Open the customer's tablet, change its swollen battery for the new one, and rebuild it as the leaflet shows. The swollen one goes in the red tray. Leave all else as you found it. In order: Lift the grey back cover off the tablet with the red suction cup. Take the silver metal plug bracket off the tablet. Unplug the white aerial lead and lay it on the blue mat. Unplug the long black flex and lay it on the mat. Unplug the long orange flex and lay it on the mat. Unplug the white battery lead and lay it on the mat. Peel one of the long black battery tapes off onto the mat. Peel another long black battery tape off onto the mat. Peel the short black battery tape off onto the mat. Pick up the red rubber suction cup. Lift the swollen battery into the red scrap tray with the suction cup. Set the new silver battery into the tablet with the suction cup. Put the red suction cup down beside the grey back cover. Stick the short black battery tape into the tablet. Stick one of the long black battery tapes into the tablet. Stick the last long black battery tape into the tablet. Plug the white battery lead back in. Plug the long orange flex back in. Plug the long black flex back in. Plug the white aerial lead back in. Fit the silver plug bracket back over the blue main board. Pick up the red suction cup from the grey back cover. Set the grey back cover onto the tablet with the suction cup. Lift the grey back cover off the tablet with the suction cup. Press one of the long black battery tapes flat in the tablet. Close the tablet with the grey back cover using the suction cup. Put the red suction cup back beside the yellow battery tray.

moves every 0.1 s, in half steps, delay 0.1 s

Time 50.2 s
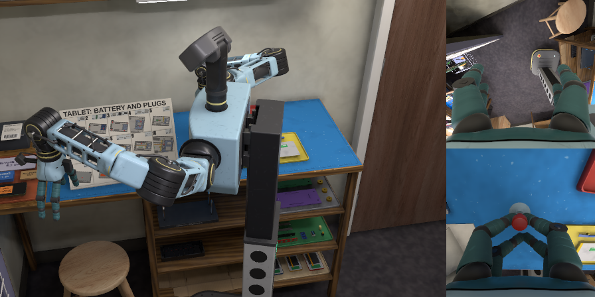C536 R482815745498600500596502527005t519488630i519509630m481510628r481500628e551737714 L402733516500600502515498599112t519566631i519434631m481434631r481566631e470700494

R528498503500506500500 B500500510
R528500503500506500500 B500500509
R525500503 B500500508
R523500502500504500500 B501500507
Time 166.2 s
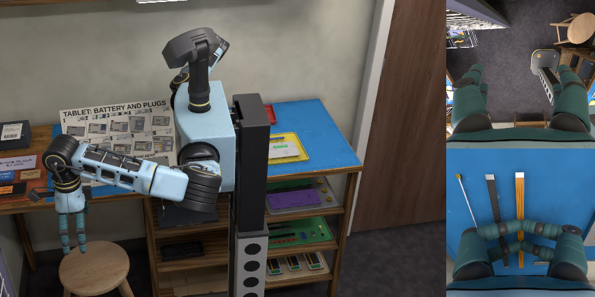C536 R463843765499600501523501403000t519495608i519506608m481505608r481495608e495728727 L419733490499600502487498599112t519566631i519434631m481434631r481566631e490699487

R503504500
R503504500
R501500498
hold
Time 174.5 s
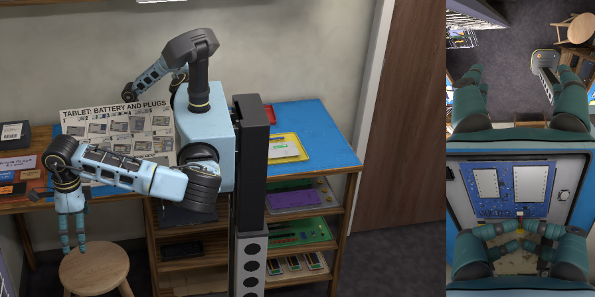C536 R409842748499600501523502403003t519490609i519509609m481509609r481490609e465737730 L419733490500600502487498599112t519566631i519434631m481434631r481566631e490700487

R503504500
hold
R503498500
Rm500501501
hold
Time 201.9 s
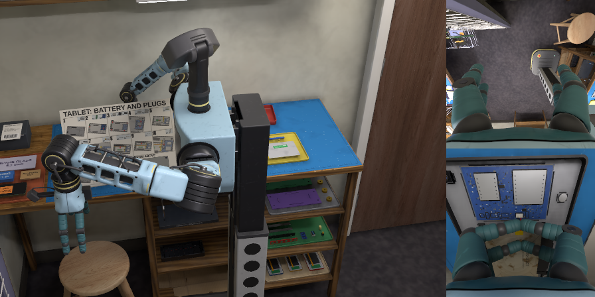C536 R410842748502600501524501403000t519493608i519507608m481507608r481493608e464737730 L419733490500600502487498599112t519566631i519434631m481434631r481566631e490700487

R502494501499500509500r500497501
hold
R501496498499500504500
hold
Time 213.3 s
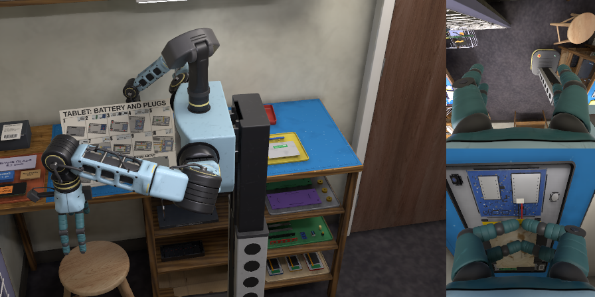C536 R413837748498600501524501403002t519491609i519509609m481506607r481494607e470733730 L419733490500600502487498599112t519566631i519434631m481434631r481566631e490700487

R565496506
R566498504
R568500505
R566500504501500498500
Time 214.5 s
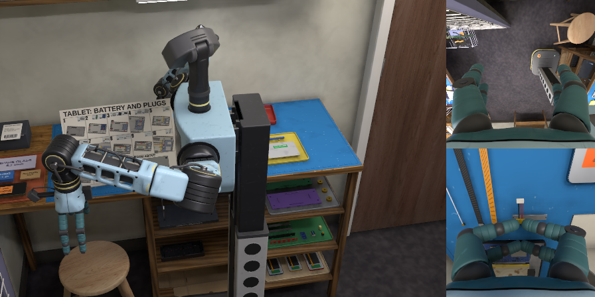C536 R446837751499600501524501403002t519491609i519509609m481506607r481494607e486721728 L419733490500600502487498599112t519566631i519434631m481434631r481566631e490700487

R564504504
R555510506
R548516505501500498500
R538522506
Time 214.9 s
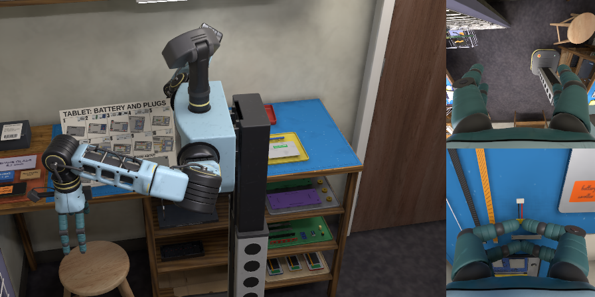C536 R454839752499600501524501403002t519491609i519509609m481506607r481494607e489720727 L419733490499600502487498599112t519566631i519434631m481434631r481566631e490700487

R530522502e504510501
R519516501
hold
hold
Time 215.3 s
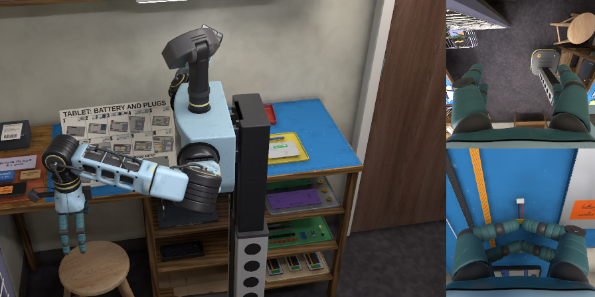C536 R458842752499600501524502403002t519491609i519509609m481506607r481494607e489721727 L419733490499600502487498599112t519566631i519434631m481434631r481566631e490700487

hold
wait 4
R498500499
hold
hold
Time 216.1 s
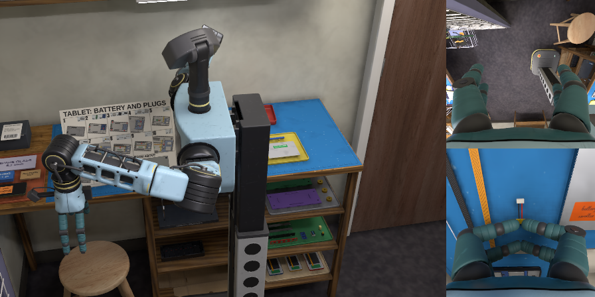C536 R458842752500600501524502403002t519491609i519509609m481506607r481494607e489721727 L419733490499600502487498599112t519566631i519434631m481434631r481566631e490700487

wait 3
R503500500
R503502500
R501504498
R501504498
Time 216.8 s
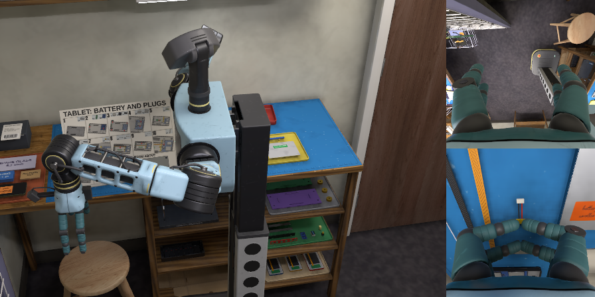C536 R458842752500600501524501403002t519491609i519509609m481506607r481494607e489722727 L419733490499600502487498599112t519566631i519434631m481434631r481566631e490700487

R501504498
R503504500
R502504501
R502504501
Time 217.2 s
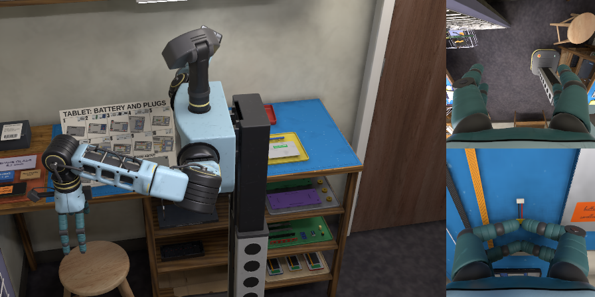C536 R458843752500600501524502403002t519491609i519509609m481506607r481494607e488722727 L419733490500600502487498599112t519566631i519434631m481434631r481566631e490700487

hold
R501504498t500506496i500489491
R501504498
R501506498
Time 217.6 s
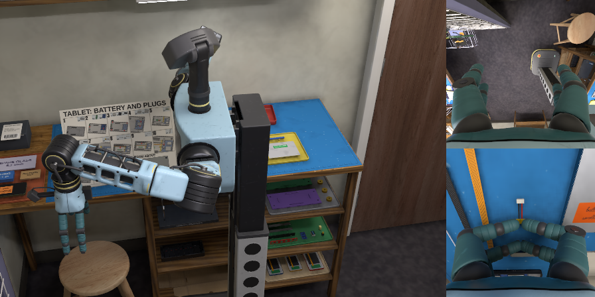C536 R458844752500600502524502403002t519491609i519509609m481506607r481494607e488722728 L419733490499600502487498599112t519566631i519434631m481434631r481566631e490700487

R501498498
hold
hold
R502500501
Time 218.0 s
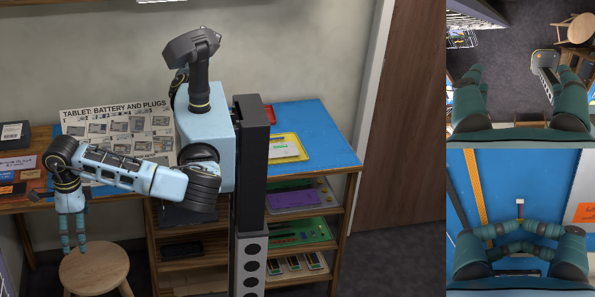C536 R458844752500600502524502403002t519491609i519509609m481506607r481494607e488722727 L419733490500600502487498599112t519566631i519434631m481434631r481566631e490700487

hold
hold
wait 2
R501500498
R501502498
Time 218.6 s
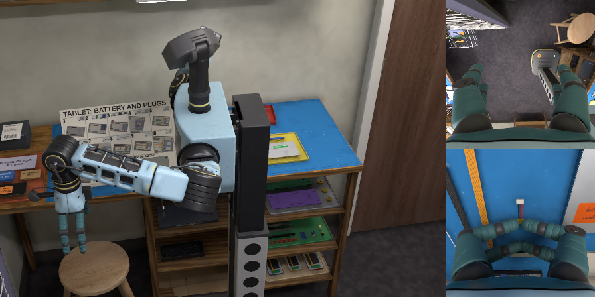C536 R458844752500600502524502403002t519491609i519509609m481506607r481494607e488722727 L419733490500600502487498599112t519566631i519434631m481434631r481566631e490700487

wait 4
Rt500503498i500495496m500497498r500503498
Rt500500501i500499500m500501500r500500499
Rt500498500i500502500m500502500r500498500
Rt500495500i500505500m500504500r500496500
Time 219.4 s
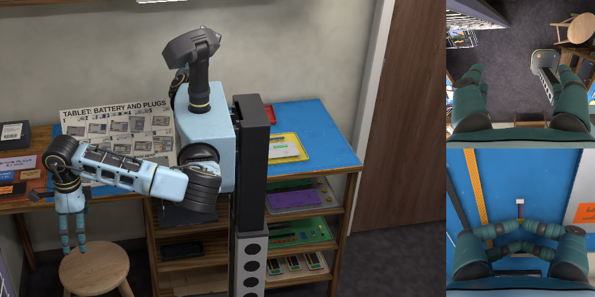C536 R458844752500600502524502403002t519491609i519509609m481507608r481494608e488722728 L419733490499600502487498599112t519566631i519434631m481434631r481566631e490700487

Rt500495500m500504500r500496500
hold
Rt500497501i500503501
Ri500503501
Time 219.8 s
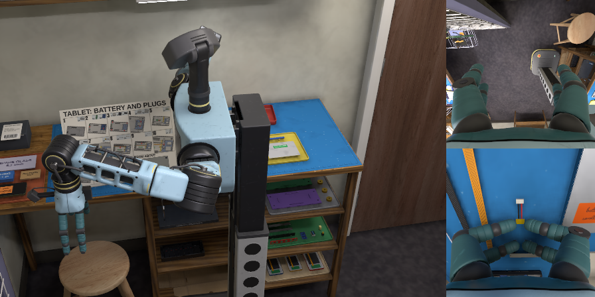C536 R458844752500600502524502403011t519486609i519514609m481511608r481489608e488723728 L419733489499600502487498599112t519566631i519434631m481434631r481566631e490700487

Rt500498501
Rt500498501i500503501
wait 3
Ri500501501
hold
hold
R502494501
R502490501
R502484501t500500501i500499501m500501500r500498500
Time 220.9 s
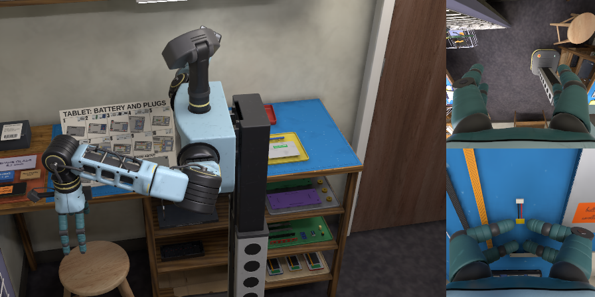C536 R458843752500600502524502403015t519484609i519516609m481511608r481489608e488722727 L419733490500600502487498599112t519566631i519434631m481434631r481566631e490700487

R501482498t500502500i500499500m500502501
R501486498m500502501r500498501
Ri500499499m500502501r500498501
hold
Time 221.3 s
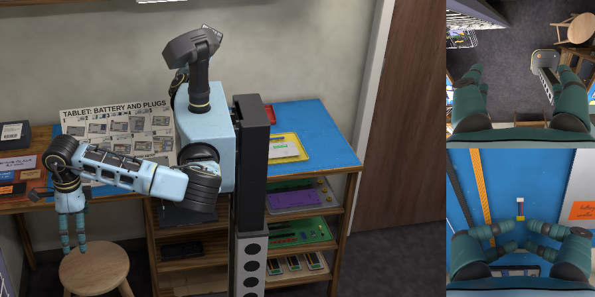C536 R458841752500600502524502403012t519486610i519515609m481513609r481487608e489721727 L419733490500600502487498599112t519566631i519434631m481434631r481566631e490700487

hold
R484490501t500499499m500501500
R469480502m500501500
R450470503r500499501
R440466503
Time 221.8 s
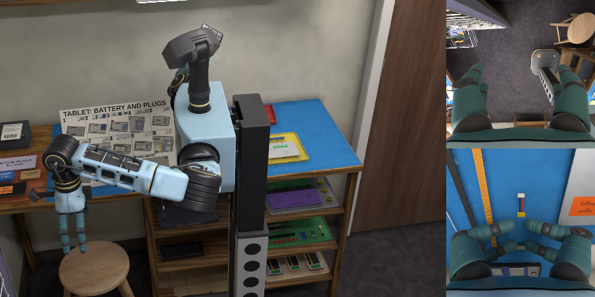C536 R455839752500600501524502403013t519485609i519514609m481514609r481486609e489720727 L419733490499600502487498599112t519566631i519434631m481434631r481566631e490700487

R432468505499502502500
R426470503
R422478505e479516509
R419482505e473522510
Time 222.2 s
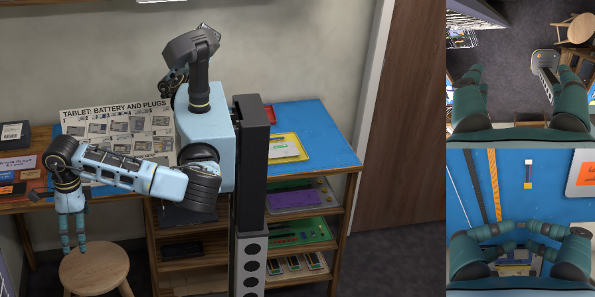C536 R443834753499600501523501403013t519485609i519514609m481514609r481486609e486721728 L419733490499600502487498599112t519566631i519434631m481434631r481566631e490700487

R416488506e467528511
R415490505
R415492505
R415492505
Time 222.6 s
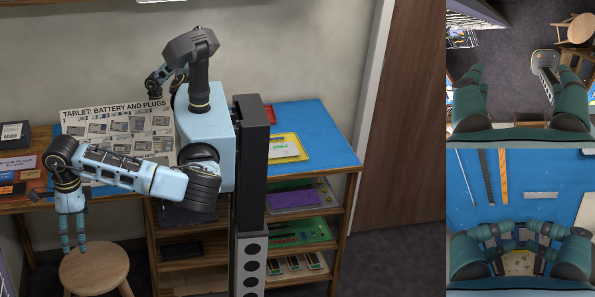C536 R428832754499600501523501403013t519485609i519514609m481514609r481486609e480725729 L419733490499600502487498599112t519566631i519434631m481434631r481566631e490700487

R416492506
R416492506
R416492506
R418494507
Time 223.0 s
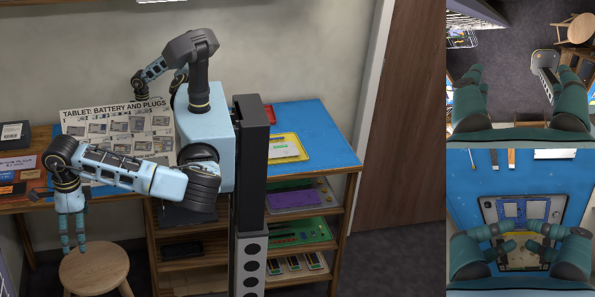C536 R414831755499600501523501403013t519485609i519514609m481514609r481486609e471731730 L419733490499600502487498599112t519566631i519434631m481434631r481566631e490700487

R420496508
R423500511
R429506515
R437512518
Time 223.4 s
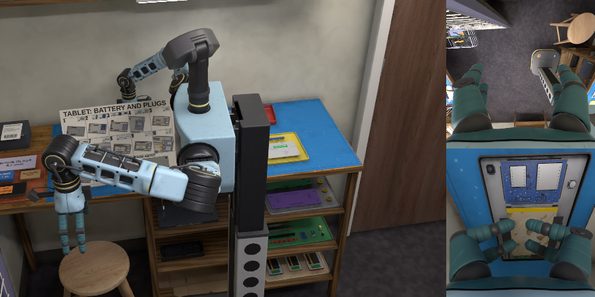C536 R402831757499600500523501403013t519485609i519514609m481514609r481486609e462737730 L419733490499600502487498599112t519566631i519434631m481434631r481566631e490700487

R446514520
R459514519
R473510513
hold
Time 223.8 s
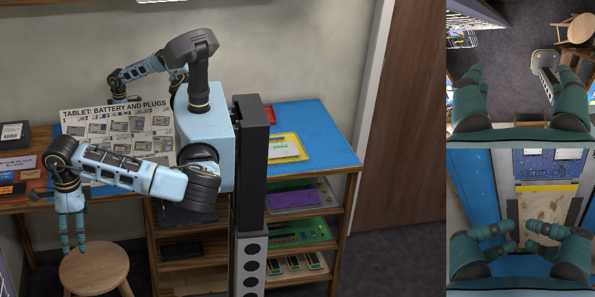C536 R393833760499600500523500403013t519485609i519514609m481514609r481486609e454743728 L419733490500600502487498599112t519566631i519434631m481434631r481566631e490700487

hold
R502498501
hold
hold
